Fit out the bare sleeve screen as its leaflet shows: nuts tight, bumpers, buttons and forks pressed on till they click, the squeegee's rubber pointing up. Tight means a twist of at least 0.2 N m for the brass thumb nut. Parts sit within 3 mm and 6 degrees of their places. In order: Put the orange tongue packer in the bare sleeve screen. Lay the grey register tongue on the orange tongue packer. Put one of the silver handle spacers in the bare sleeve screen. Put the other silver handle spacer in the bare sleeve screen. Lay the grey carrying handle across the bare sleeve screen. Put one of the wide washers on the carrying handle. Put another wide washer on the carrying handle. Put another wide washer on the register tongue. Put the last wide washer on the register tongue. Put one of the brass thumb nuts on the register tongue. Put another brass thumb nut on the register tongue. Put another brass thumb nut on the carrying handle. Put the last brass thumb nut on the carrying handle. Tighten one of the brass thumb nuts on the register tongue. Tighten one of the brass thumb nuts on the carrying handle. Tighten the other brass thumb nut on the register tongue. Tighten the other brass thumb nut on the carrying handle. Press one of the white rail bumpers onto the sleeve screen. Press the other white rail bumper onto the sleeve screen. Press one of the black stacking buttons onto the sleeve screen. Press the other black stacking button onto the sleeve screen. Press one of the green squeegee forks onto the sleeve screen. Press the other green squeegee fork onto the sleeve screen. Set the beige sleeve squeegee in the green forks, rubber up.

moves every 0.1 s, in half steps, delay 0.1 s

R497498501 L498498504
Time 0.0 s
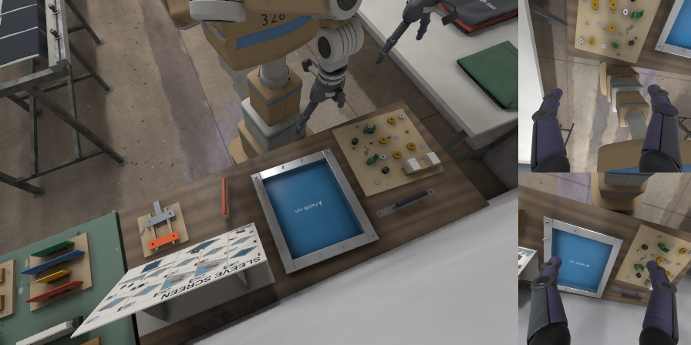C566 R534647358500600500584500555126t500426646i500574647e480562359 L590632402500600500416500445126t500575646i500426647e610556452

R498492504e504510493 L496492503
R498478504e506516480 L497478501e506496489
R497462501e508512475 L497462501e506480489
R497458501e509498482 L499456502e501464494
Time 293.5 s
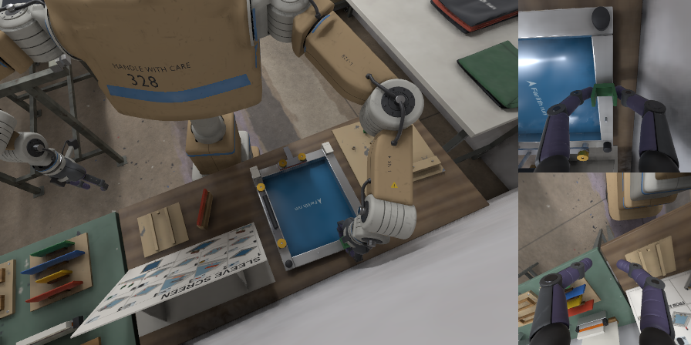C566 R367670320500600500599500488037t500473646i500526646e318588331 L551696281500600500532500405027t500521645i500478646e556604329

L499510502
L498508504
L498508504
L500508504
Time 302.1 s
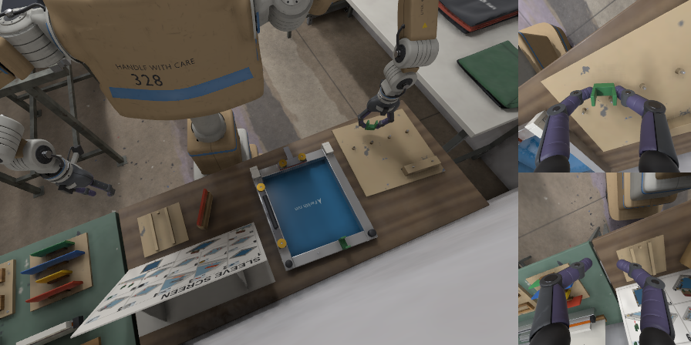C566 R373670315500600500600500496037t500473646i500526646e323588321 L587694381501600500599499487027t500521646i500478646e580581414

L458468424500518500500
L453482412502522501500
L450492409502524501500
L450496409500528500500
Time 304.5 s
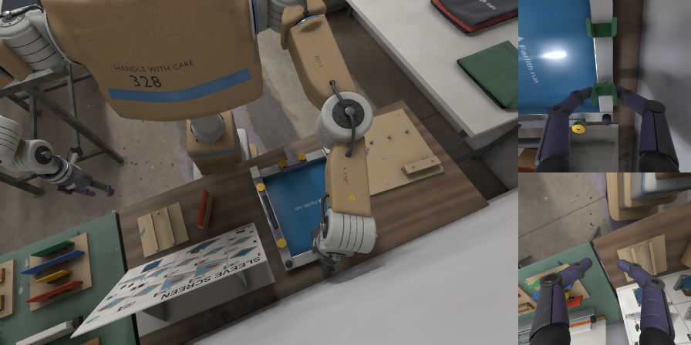C566 R372670315500600500600500496037t500473646i500526646e323588321 L531694275500600500532500405027t500521646i500478646e533606324

hold
L500498504
hold
hold
hold
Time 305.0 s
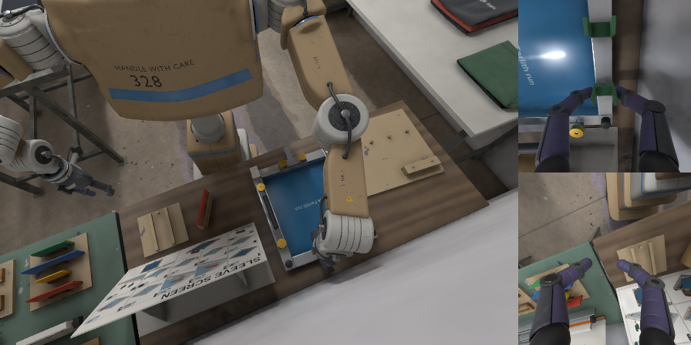C566 R373670315500600500600500496037t500473646i500526646e323588321 L532695274500600500532500405027t500521646i500478646e533606324

hold
L503498508
L504502509502500501500
L504506509
L501506507
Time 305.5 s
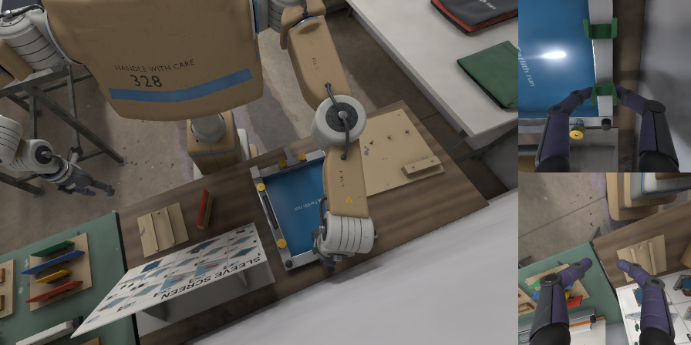C566 R373670315500600500600500496037t500473646i500526646e323588321 L532696275500600501532501405027t500521646i500478646e531607324

L499508506
L501508507
L500508509
L500508509
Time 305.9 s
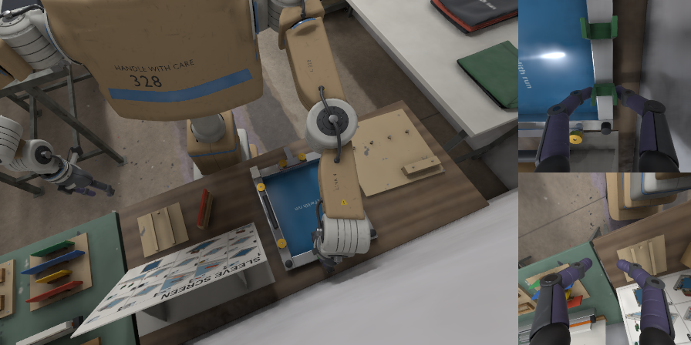C566 R372670315500600500600500496037t500473646i500526646e323588321 L532698274500600501532501405027t500521646i500478646e528608323

L501508507
hold
hold
L503502508
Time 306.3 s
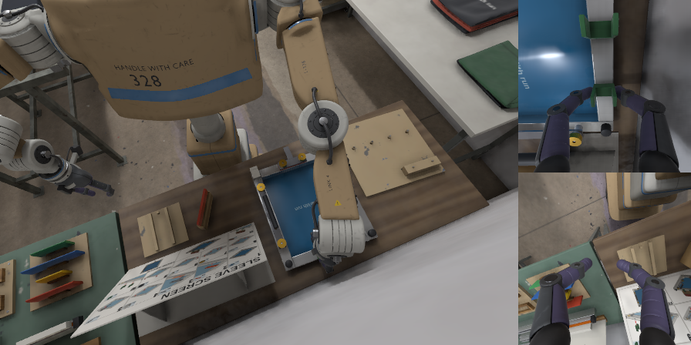C566 R372670315500600500600500496037t500473646i500526646e323588321 L532699274500600500532500405027t500521645i500478646e525609323

L503498508
L503494508
L501492507
hold
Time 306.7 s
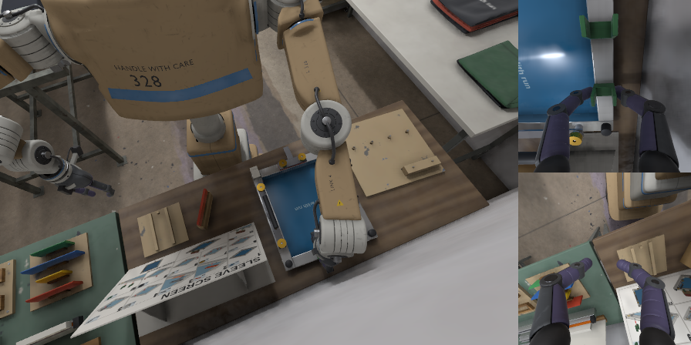C566 R372670315500600500600500496037t500473646i500526646e323588321 L532699274500600501532501405027t500521645i500478646e526608323

hold
Lt500486495i500521492
Lt500495499i500508498
L501496507500500500500t500501500i500499500
Lt500503500i500497500
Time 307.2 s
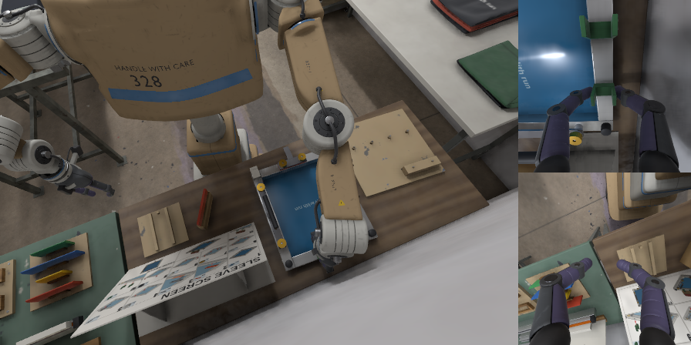C566 R372670315500600500600500496037t500473646i500526646e323588321 L532698274500600501532501405029t500522646i500477647e526608323

L501494507t500505500i500496500
L500476509t500509500i500493500
L497456510t500507500
L494438512500498500500i500497500
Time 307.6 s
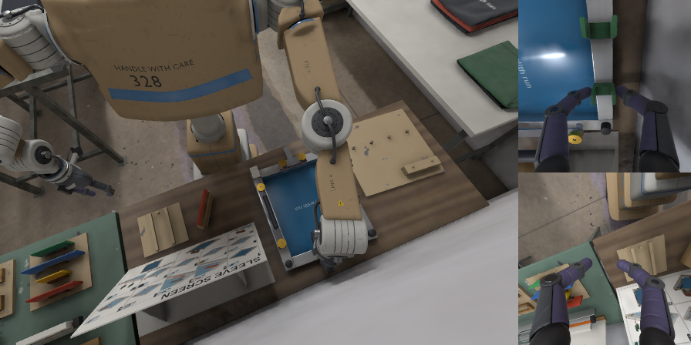C566 R372670315500600500600500496037t500473646i500526646e323588321 L532697274500600501532501405038t500527646i500473647e528607323

L484432519502494501500
L462436530500484500500
L438452542500472500500
L425468549502466501500
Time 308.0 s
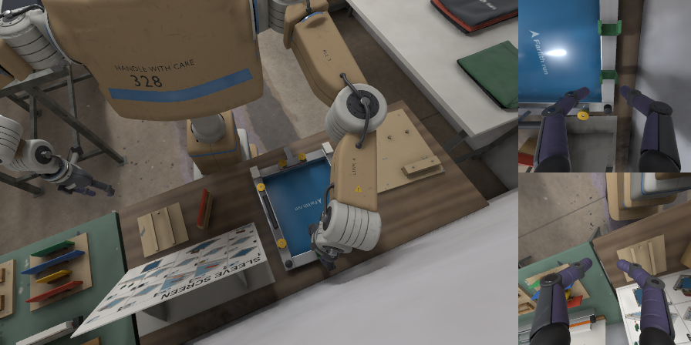C566 R373670315500600500600500496037t500473646i500526646e323588321 L526683278501600500540499408045t500531646i500469647e542600327

L424484551504464502500
L429492546502462501500
L432498544502462501500
L433500542501462503500
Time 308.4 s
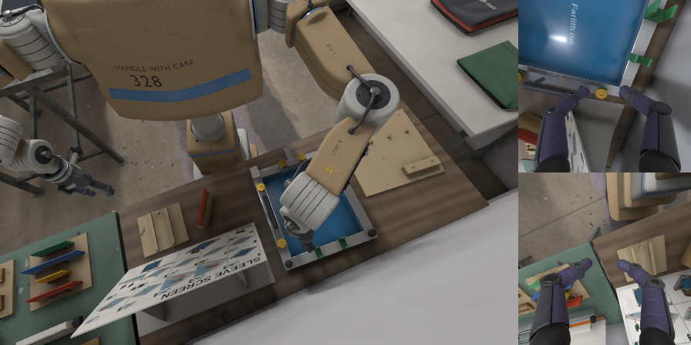C566 R372670315500600500600500496037t500473646i500526646e323588321 L511679287501600500563499423045t500531646i500469647e542597326

L438498542501462503500
L440498541502462501500
L441498539502464501500
L439498538502464501500
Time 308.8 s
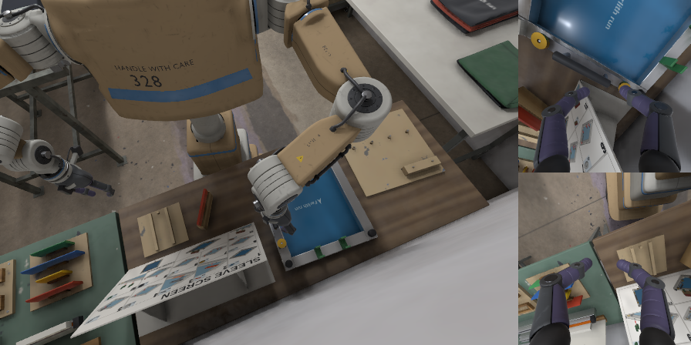C566 R373670315500600500600500496037t500473646i500526646e323588321 L497680295500600500582500443045t500531646i500469647e537598324

L441498539500462500500
L440498541500462500500
L440498541500464500500
L435498543501462503500
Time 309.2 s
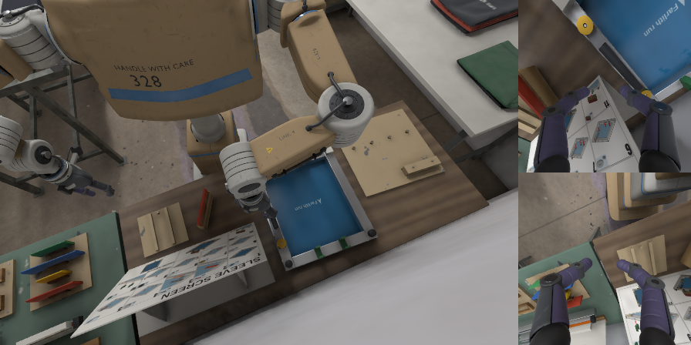C566 R372670315500600500600500496037t500473646i500526646e323588321 L484680304501600500595499468045t500531646i500469647e529598321

L431498545501462503500
L428502548500464500500
L424508551500466500500
L438518542500472500500
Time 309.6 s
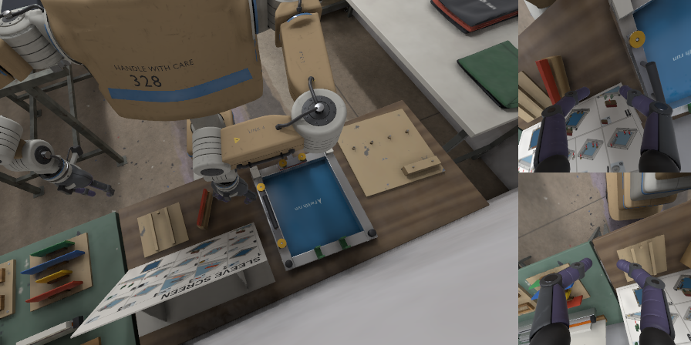C566 R372670315500600500600500496037t500473646i500526646e323588321 L470680312500600500600500492045t500531646i500469647e519598320

L457526530500482500500
L477528518501490503500
L494524508
L503514504
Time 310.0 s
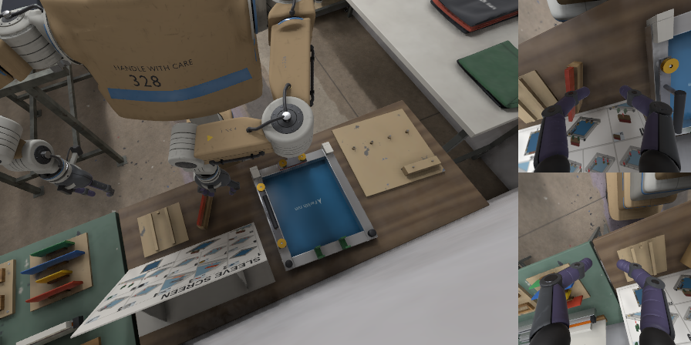C566 R372670315500600500600500496037t500473646i500526646e323588321 L460686318501600500600499507045t500531646i500469647e509603320

hold
hold
hold
L502494501
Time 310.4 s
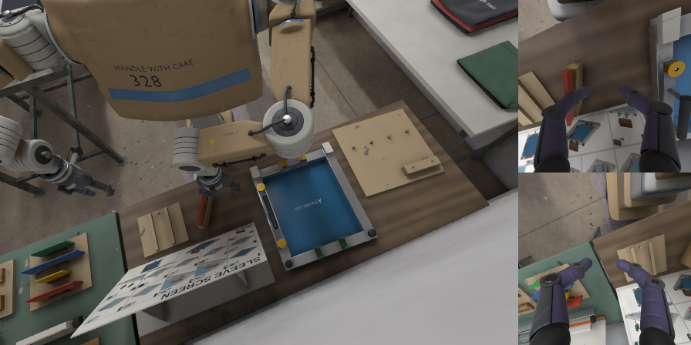C566 R372670315500600500600500496037t500473646i500526646e323588321 L460688318500600500600500507045t500531646i500469647e509604320

L502486501
L503480504498500499500
L503482504
L501486503
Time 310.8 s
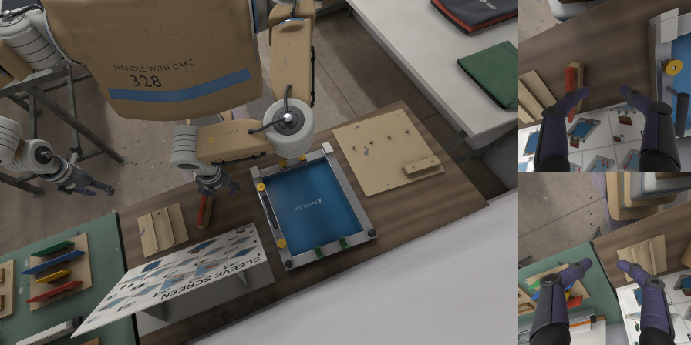C566 R372670315500600500600500496037t500473646i500526646e323588321 L460686318500600500600500507045t500531646i500469647e509603320

hold
hold
hold
B499498496
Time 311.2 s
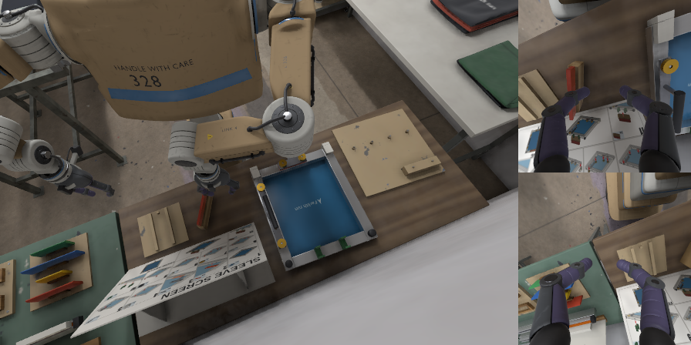C566 R372670315500600500600500496037t500473646i500526646e323588321 L460684318500600500600500507045t500531646i500469647e509602320

B498491485
B496483473
B495482470
B497488480
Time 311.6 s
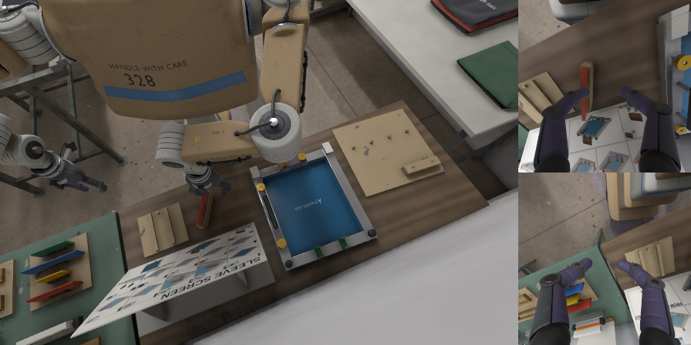C566 R362670320500600500599500490037t500473646i500526646e313588330 L449684318500600500600500501045t500531646i500469647e498602317

hold
hold
hold
hold
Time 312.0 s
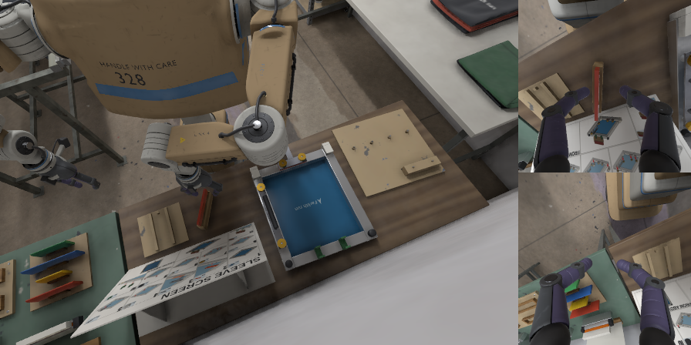C566 R361670321500600500599500489037t500473646i500526646e312588331 L448684318500600500600500499045t500531646i500469647e497602316

hold
hold
hold
hold
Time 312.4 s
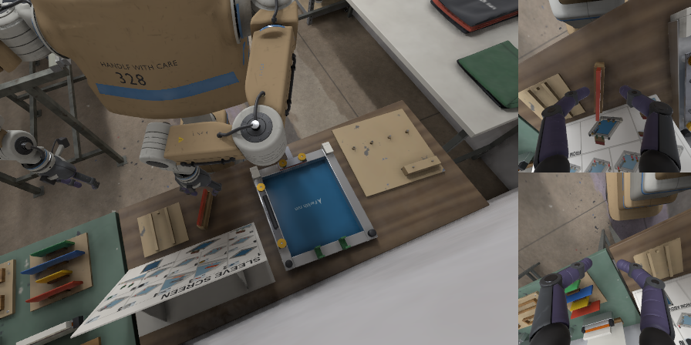C566 R359670321500600500599500488037t500473646i500526646e311588332 L447684318500600499600500499045t500531646i500469647e496602316

R504496502 L503498499500502500500
L494500486500506500500
L485500472500510500500
L484504469499512502500
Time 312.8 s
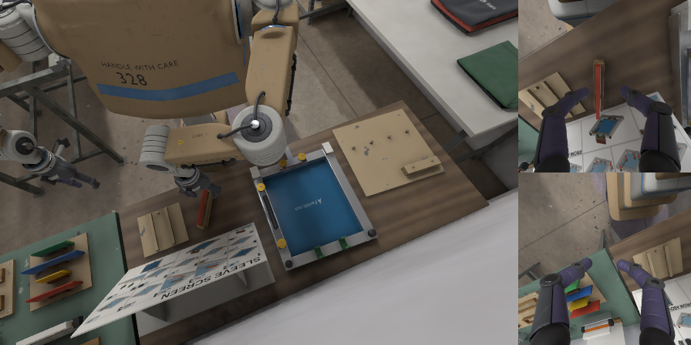C566 R360670321500600500599500488037t500473646i500526646e311588332 L445684314500600500600500495045t500531646i500469647e495601316

L488508471499512502500
L495512484500508500500
L500512496
L501508503
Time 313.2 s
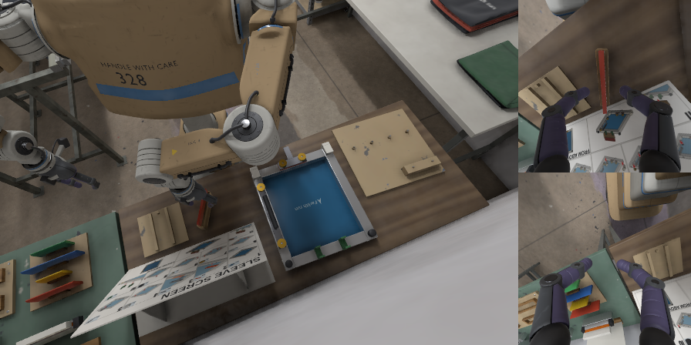C566 R360670321500600500599500489037t500473646i500526646e311588332 L443687310500600500599500489045t500531646i500469647e492601316

L501502503499500502500
hold
L504496502
hold
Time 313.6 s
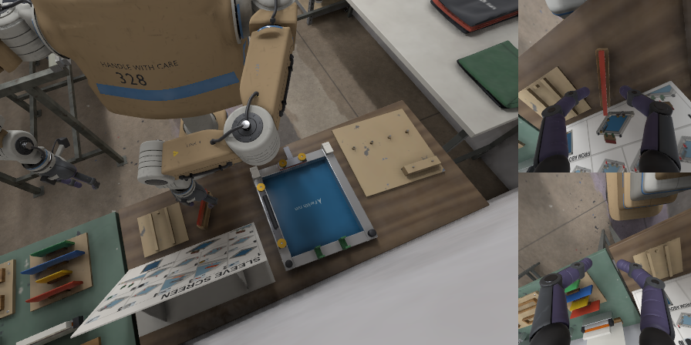C566 R360670321500600500599500489037t500473646i500526646e311588332 L443688310500600500599500489045t500531646i500469647e493602316

hold
L501502503t500495500i500505500
L499516502
L499530502i500505500
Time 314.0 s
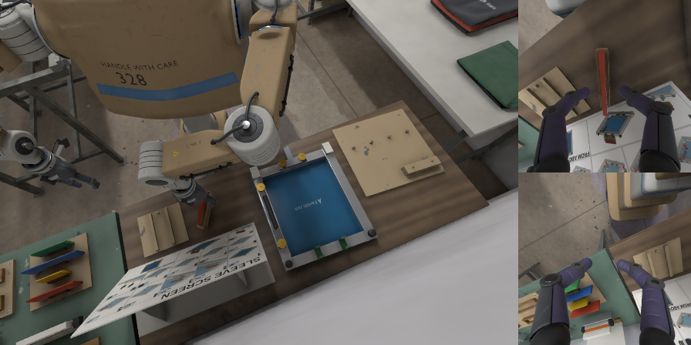C566 R360670321500600500599500489037t500473646i500526646e311588332 L443689310500600500599500489039t500528646i500472647e492603317

L500538500500498500500t500495500i500505500
L499540502t500496500i500505500
L501532503t500496500i500505500
L501520503t500496500i500505500
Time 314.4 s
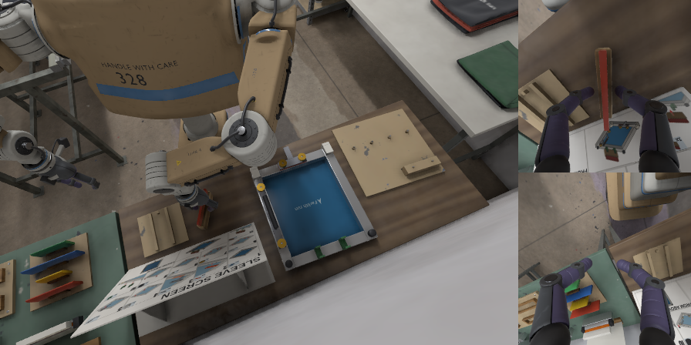C566 R360670321500600500599500488037t500473646i500526646e311588332 L442698310500600500599500490029t500523646i500478647e490608318

L504510502t500496500i500505500
Lt500496500i500505500
Lt500496500i500505500
Lt500496500i500505500
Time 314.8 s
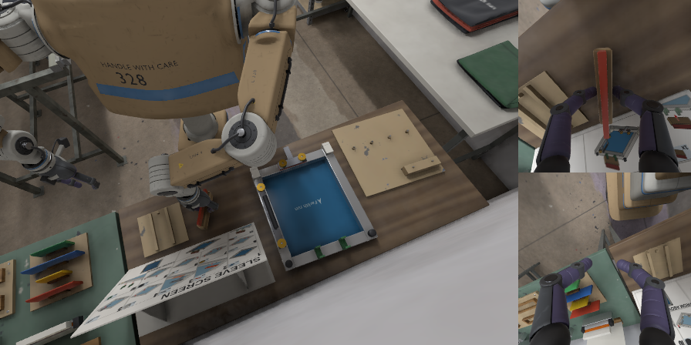C566 R360670321500600500599500489037t500473646i500526646e311588332 L443699310500600500599500490019t500518646i500483647e490609318

Lt500496498i500507497
Lt500488495i500519492
L501498503t500481491i500529485
L501492503t500479490i500530484
L501472503i500530484
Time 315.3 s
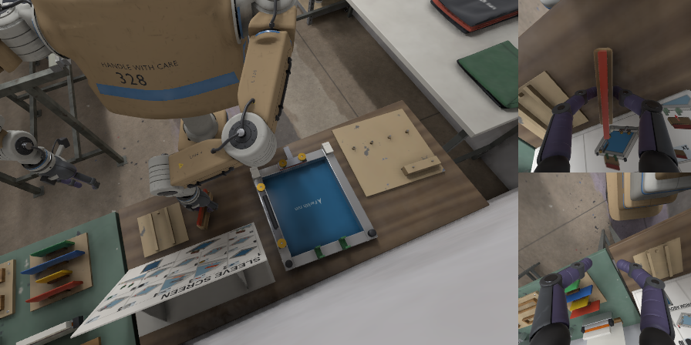C566 R360670321500600500599500488037t500473646i500526646e311588332 L442699310500600500599500490016t500517645i500485646e490609318

L503446504
L503418504
L504396502
L504386500500502500500
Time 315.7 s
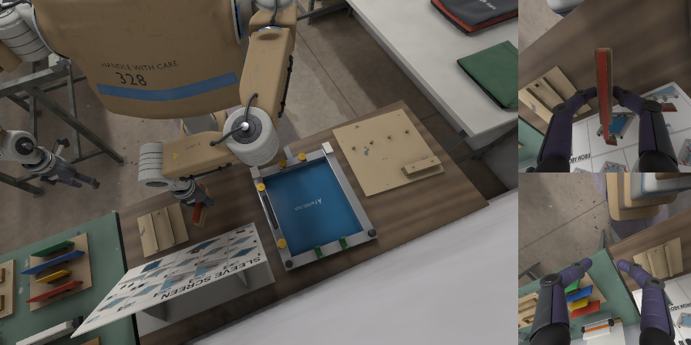C566 R360670321500600500599500489037t500473646i500526646e311588332 L443683310500600500599500490016t500517645i500485646e492600316

L509386500500506500500
L524392497501514498500
L543398491501520498500
L568420481503524499500
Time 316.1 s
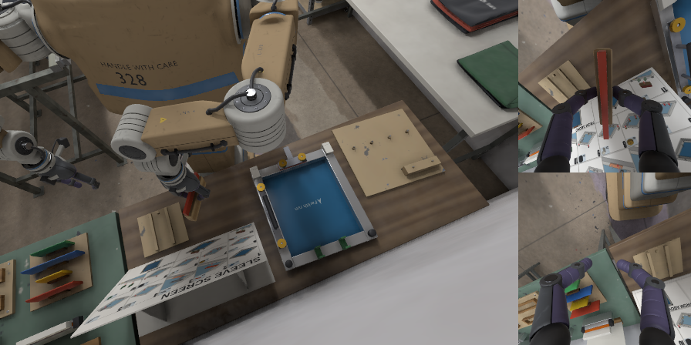C566 R360670321500600500599500488037t500473646i500526646e311588332 L446663309500600499598500482016t500517645i500485646e495585315

L587444475503526499500
L601468471502528501500
L609484469500532500500
L609494469501534498500
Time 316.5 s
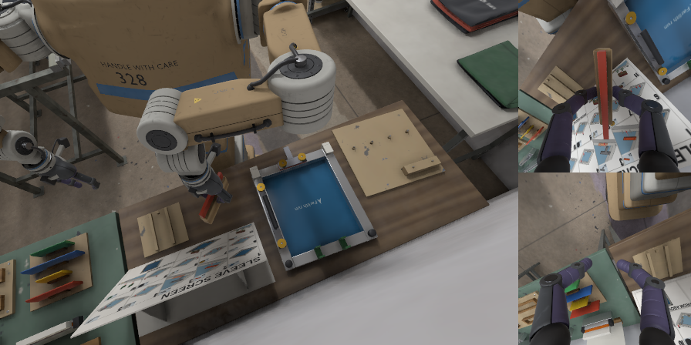C566 R360670321500600500599500488037t500473646i500526646e311588332 L465653303499600500593501463016t500517645i500485646e512574316

L609496469501536498500
L606498470500536500500
L609498469498536499500
L609498469498536499500
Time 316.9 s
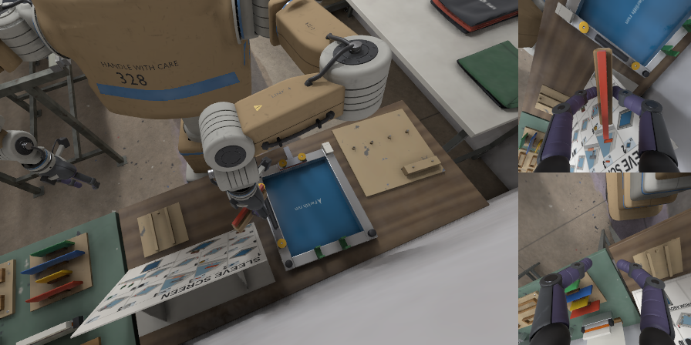C566 R360670321500600500599500488037t500473646i500526646e311588332 L491653294499600500578501437016t500517645i500485646e535573323

L606498470499536497500
L607496468499536497500
L604496469498536499500
L604500469498534499500
